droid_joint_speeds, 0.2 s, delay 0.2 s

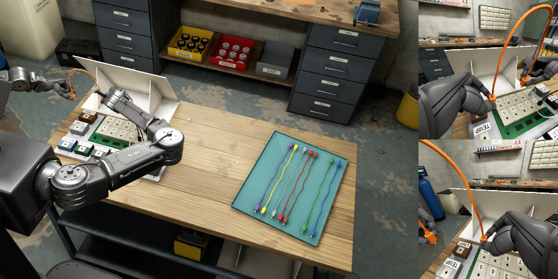R joints 79 36 -88 103 48 -41 97, 573 15 209, 1 68 -74, 100 0 2, 0, tips 13 30 104, 13 48 105, 6 37 52, -8 36 47, -18 35 43. L joints 74 62 -82 112 69 -34 71, 541 137 211, 0 -68 -73, -100 0 1, 0, tips 13 -31 104, 13 -50 105, 6 -38 53, -9 -36 47, -19 -35 43. Torso joints 797. Base. Camera -352 -693 1214, 65 18 -74, 32 -95 5

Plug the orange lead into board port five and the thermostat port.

[-0.10, -0.01, 0.03, -0.01, -0.16, 0.05, 0.07, 1.00, 0.000, 0.000, 0.000, 0.000, 0.000, 0.000, 0.000, 0.000, 0.000, 0.000, 0.000, 0.000, 0.000, 0.000, 0.000, -0.05, 0.01, -0.01, 0.01, -0.06, 0.04, 0.03, 1.00, 0.000, 0.000, 0.000, 0.000, 0.000, 0.000, 0.000, 0.000, 0.000, 0.000, 0.000, 0.000, 0.000, 0.000, 0.000, 0.000, 0.000, 0.000, 0.00]
